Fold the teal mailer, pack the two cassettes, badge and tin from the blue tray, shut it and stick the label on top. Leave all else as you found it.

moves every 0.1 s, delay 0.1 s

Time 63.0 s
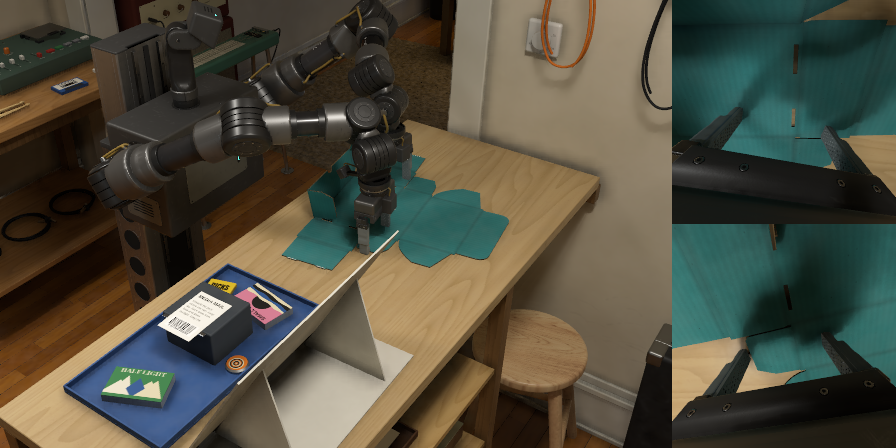C534 R523755615502600504545495589101e457687618 L534755667504600496564500577110e523674731

hold
hold
R503499502
R503496502
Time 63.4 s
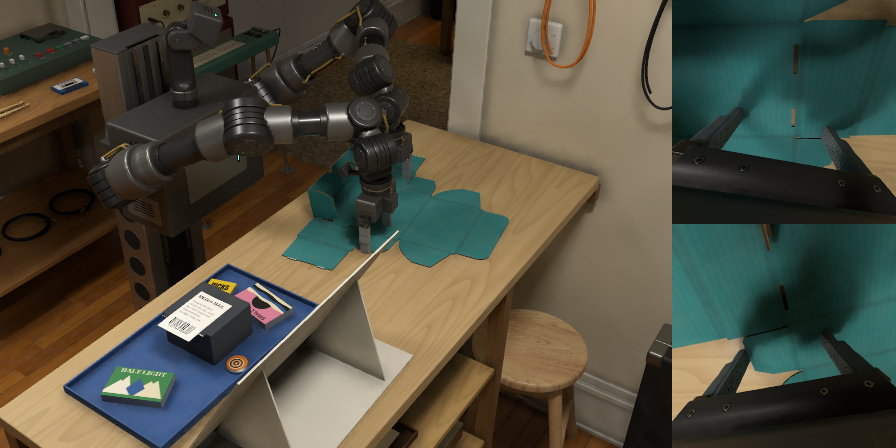C534 R523755615502600504545495589101e457687619 L534755667504600496564500577110e524674731

R503494502
R503493503
R503492503e498494506
R503490504
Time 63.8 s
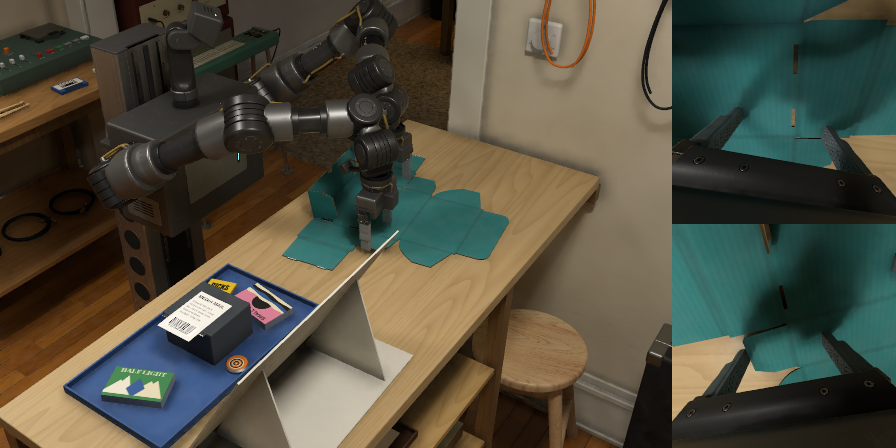C534 R523752616502600504546495589101e457686621 L534755667504600496564500577110e524674731

R503490505
R503491506e498494507
R503495505
hold
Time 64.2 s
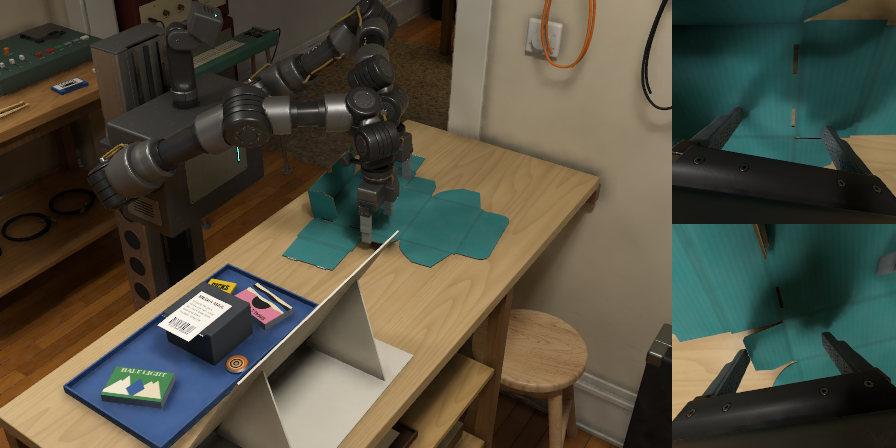C534 R524748617502600504545496589101e456684624 L534755667504600496564500577110e524674731

hold
hold
R502497502501499500489
R502492502501499500477
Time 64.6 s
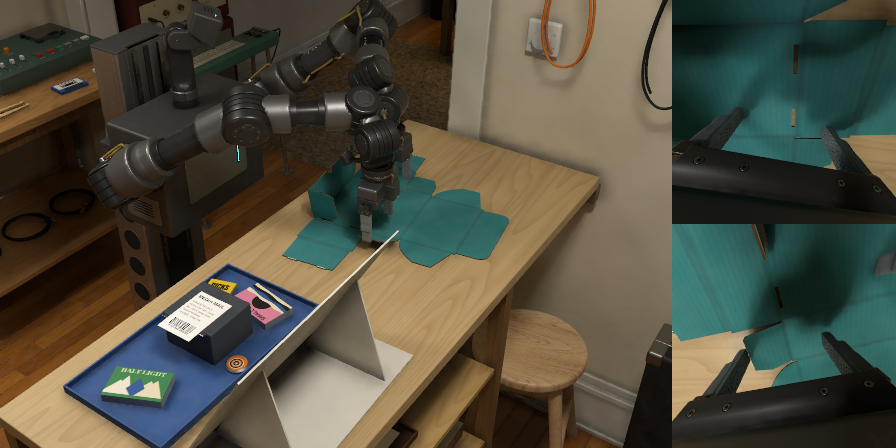C534 R524748617502600504545495589101e456684624 L534755667504600496564500577110e523674731

R502490502
R503492504501500500472
R504497506502500500500
R505500508503499499485
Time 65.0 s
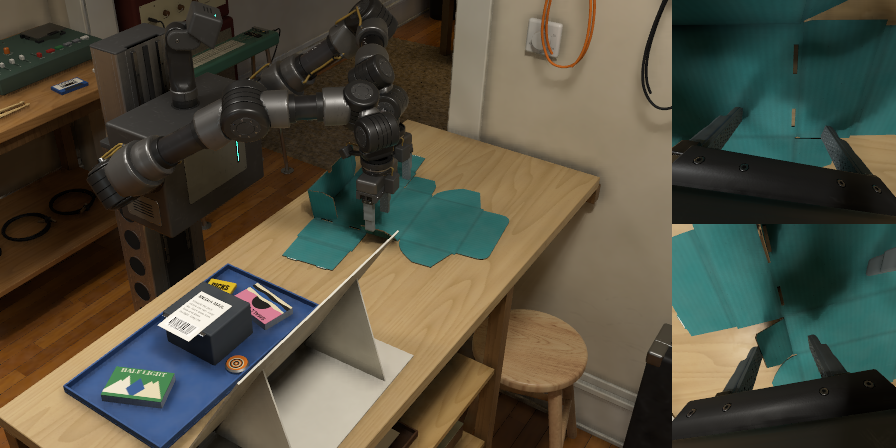C534 R524743617502600504545496589065e456682627 L534755667504600496564500577110e524674731

R505503509504499499500
R507507513505499499488
R508508516
R509512518505499500493
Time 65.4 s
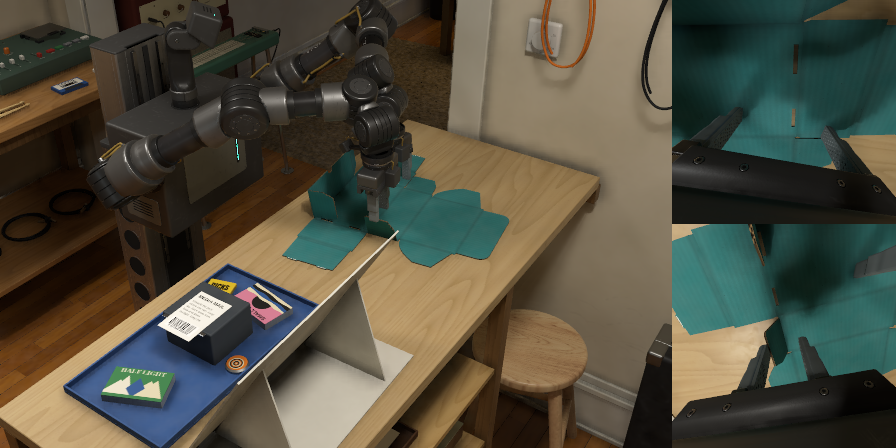C534 R525740619505600506545493589041e456682628 L534755667505600496564500577110e524675731

R509515518505499500500
R509518517505500500500
R509522516505500500500
R508525515505500500500
